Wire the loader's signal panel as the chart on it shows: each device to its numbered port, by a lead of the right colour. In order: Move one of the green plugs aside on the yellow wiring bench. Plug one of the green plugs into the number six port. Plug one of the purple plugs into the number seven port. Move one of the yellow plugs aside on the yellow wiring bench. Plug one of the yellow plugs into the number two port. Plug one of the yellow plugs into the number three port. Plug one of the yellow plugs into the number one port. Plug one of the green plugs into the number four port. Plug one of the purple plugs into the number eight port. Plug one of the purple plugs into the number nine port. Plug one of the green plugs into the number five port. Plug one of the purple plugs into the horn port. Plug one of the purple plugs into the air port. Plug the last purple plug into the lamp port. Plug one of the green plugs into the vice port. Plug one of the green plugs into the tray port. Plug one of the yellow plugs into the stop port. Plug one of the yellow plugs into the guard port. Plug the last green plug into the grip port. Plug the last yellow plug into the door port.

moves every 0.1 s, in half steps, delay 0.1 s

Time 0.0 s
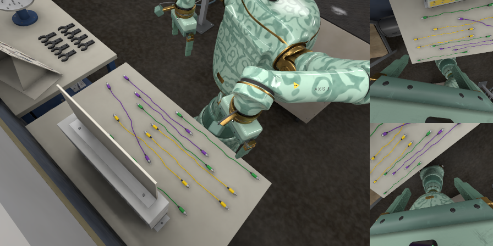C560 R507654424501600500459500591110e483611491 L539642321500600500459500591110e611585329

hold
B501498502
B504493507
B509487513
L496498504 B513481519
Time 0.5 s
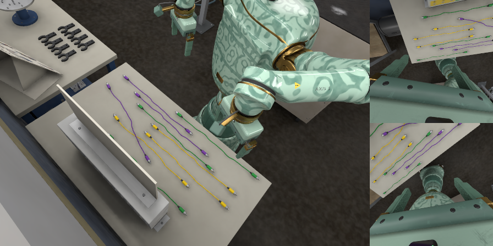C560 R506654424500600500458500591110e482611491 L540642321499600500458500591110e611585330

B517475525
R498500502 B521469530
B524465535
B526462538
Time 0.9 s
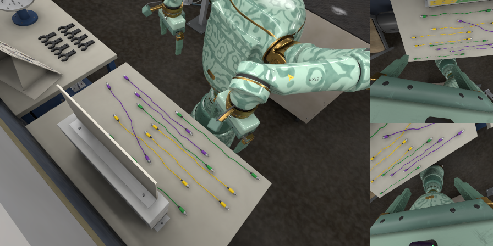C560 R495654425500600500451500587110e467611490 L537642325499600500451500587110e609585338

B528460540
L500500500 B529459542
B529459542
B529459541
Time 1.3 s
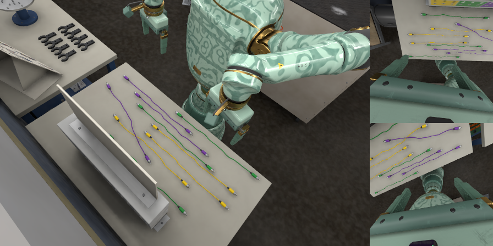C560 R480654423500600500440500580110e445611485 L534642330500600500440500580110e603585351

B527462538
B525464536
B522468531
B518473526
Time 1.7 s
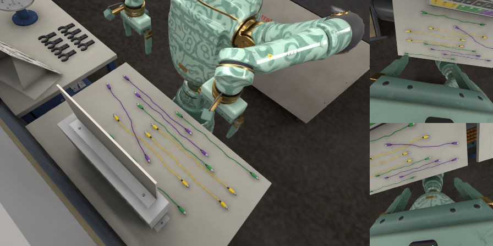C560 R465654421501600500432500573110e423611477 L530642334500600500432500573110e596585364

B514479521
B510485515
B506491509
hold
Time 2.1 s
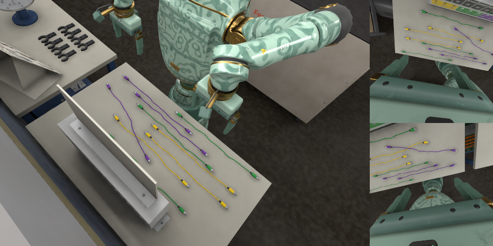C560 R458654419501600500428500569110e412611472 L528642335500600500428500569110e592585370

hold
hold
hold
hold
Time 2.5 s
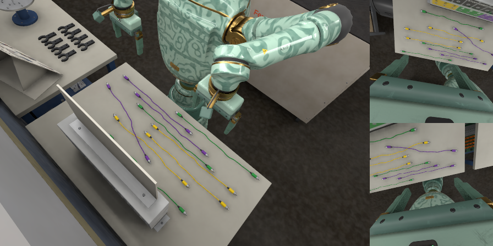C560 R458654418500600500427500569110e411611471 L528642335500600500427500569110e591585371

hold
hold
hold
R502500500
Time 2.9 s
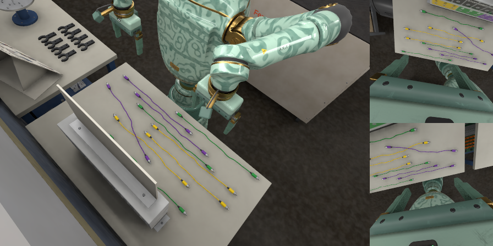C560 R458654418500600500428500569110e411611471 L528642335500600500427500569110e591585371

R506502500500500496500
R516504498500500490500e498504500
R526504498498502484500e496508502
R534504496498502480500e494518498
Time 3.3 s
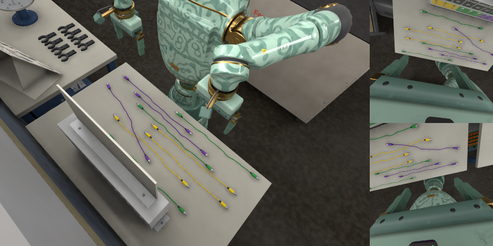C560 R461655418505600500428504569110e411612471 L528642335500600500427500569110e591585371

R542506496498502474500e494520498
R552502494498504466500e494518500
R562498494500508460500e494526496
R570490492502512454500e492528498
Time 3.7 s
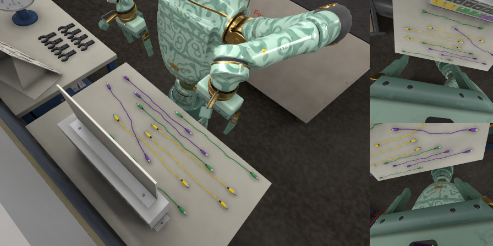C560 R471656417527596499432520571110e410615471 L528642335500600500427500569110e591585371

R576482492504514446500e490536500
R580468490506518440500e490540500
R582454486510524434500e490542500
R578438480514528430500e490544502
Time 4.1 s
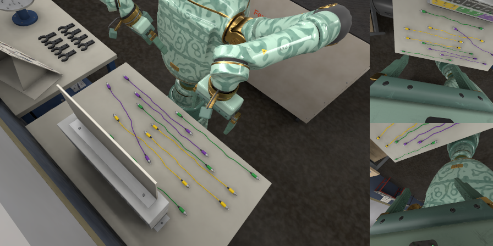C560 R487651414562578497454540579110e408622470 L528642335500600500427500569110e591585371

R566424474520532424500e492546502
R552410466528538418500e490550508
R532400454534542416500e494552504
R506396442542544412500e496556504
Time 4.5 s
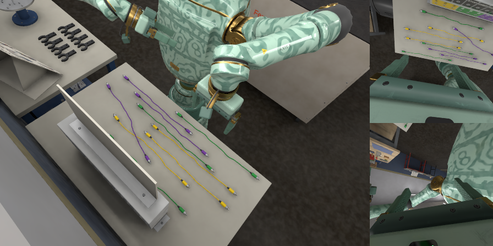C560 R501633408593535486500537593110e406631470 L528642335500600500427500569110e591585371

R478402430548544410500e494558510
R450416418556546408500e496558512
R424440410562546408500e498560512
R402468404568546410500
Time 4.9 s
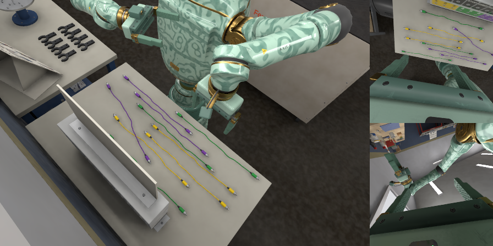C560 R494614392589483457541485590110e405642472 L528642335500600500427500569110e591585371

R386502404572544410500
R374538408576544410500
R374576420578544416500e506558518
R380608436578542420500
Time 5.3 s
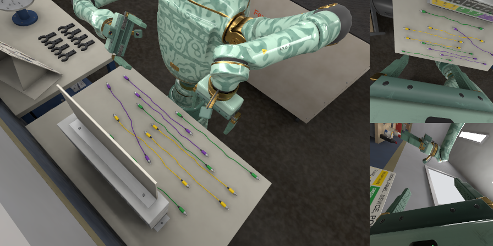C560 R469617371551471419530418549110e406653474 L528642335500600500427500569110e591585371

R396636456578540424500
R412656478580538428500e512552516
R430666502580534436500e512548518
R450666524576530444500e512544518
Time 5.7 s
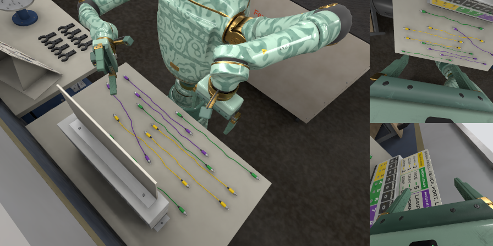C560 R448648363518508402483402489110e408665478 L528642335500600500427500569110e591585371

R466660544574528450500e512540518
R482652558572524456500e514538518
R496636568568520462500e514532516
R506620576564516468500e512530514
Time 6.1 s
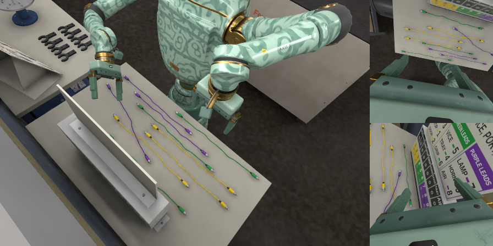C560 R441682373512553416446433450110e410674483 L528642335500600500427500569110e591585371

R512604578558512472500e510526514
R516586576552508476500e510524514
R518572574546506480500e510520512
R518556568540504484500e510518510
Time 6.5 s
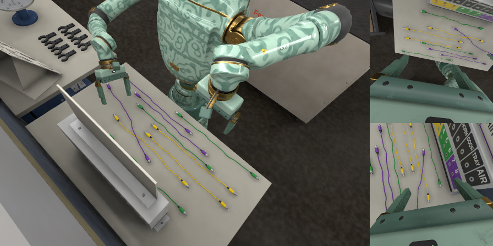C560 R444703390520579443430470435110e413680487 L528642335500600500427500569110e591585371

R516546562536502488500e508514510
R514534552530500490500e508512506
R510526542524500492500e506510506
R508518532516498494500e504506504
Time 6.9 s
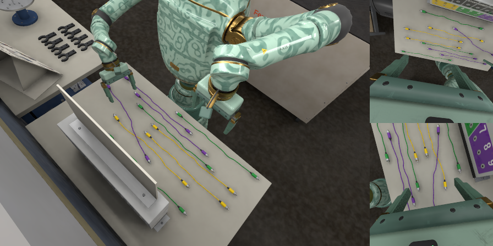C560 R447712402527589463428493431110e415684489 L528642335500600500427500569110e591585371

R506512522512498496500e502504504
R504506512
hold
hold
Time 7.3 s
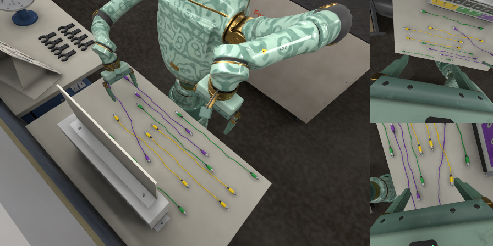C560 R448715406529591469428500430110e415685490 L528642335500600500427500569110e591585371

hold
L502500500
L510500496500496500500
L520500488498488500500
L532502482496482502500
L546506476496476502500
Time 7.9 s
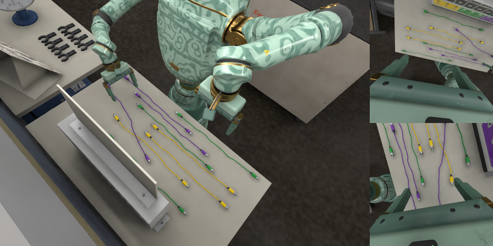C560 R448715406529591470428500430110e415685490 L530642334500600499425500566110e593585371

L558508472496470502500
L568514468496464502500
L576520468498460502500
L582528468498456502500e550530510
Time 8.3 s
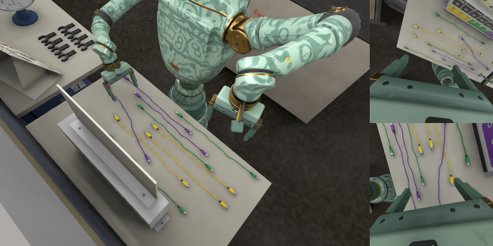C560 R448715406529591469428500430110e415685490 L542644328498600496412500548110e601589373

L586540472500452502500e554540510
L586552476502450502500e554546510
L582562482504450502500e550552508
L576574488506448502500e548560506
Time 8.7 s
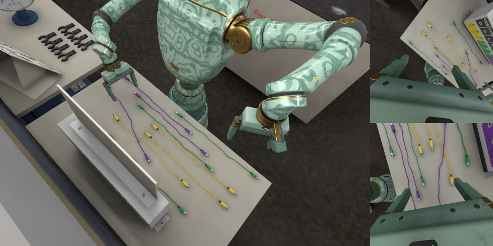C560 R448715406529591469428500430110e415685490 L560653322497600496401497514110e613597375

L566588494508450502500e544568502
L550596500510454500500e536572496
L532604506510458498500e526576490
L514606512510462496500e516576486
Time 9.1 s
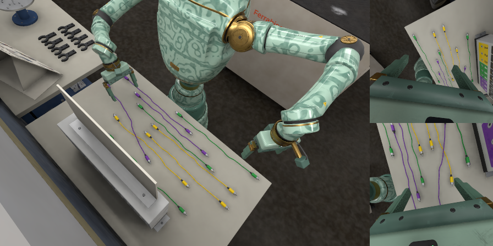C560 R448715406529591469428500430110e415685490 L574671320495600501403495477110e623612376

L496604516510466494500e506576480
L480600516510470494500e494572474
L466594516508476492500e484568468
L456586516504480490500e476560464
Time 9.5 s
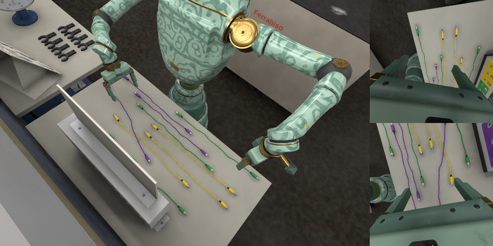C560 R448715406529591469428500430110e415685490 L574695323497600508412501452110e624628371

L448572514498484488500e466546464
L446562512496488486500e462540464
L446550508492490486500e458536462
L450540502488492486500e456526464
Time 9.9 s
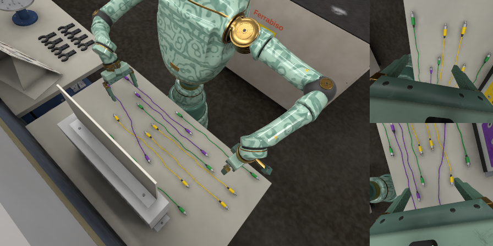C560 R448715406529591469428500430110e415685490 L563711326504600509420509441110e617640363

L454528496484494486500e454506464
L460516490480496486500e452490466
L466508486480496486500e454484470
L474502484480496488500e460482476
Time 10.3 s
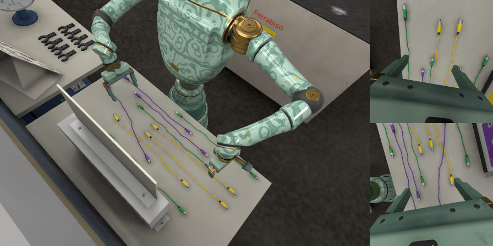C560 R448715406529591470428500430110e415685490 L552718324515599498424510436110e607642356

L480498480478498490500e464480480
L484492478478498490500e468484484
L488488478480498492500e470482486
L492488480482498492500e472480488
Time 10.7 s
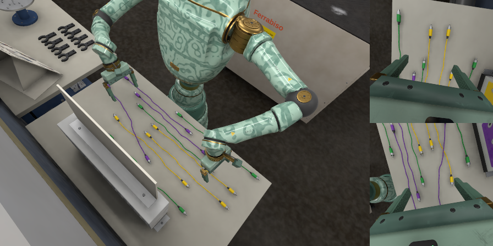C560 R448715406529591470428500430110e415685490 L547718320524596483427506432110e598638351

L494488482484498494500e480482492
L496490486486498496500e484486494
L498492490490500498500e488490496
L500494494
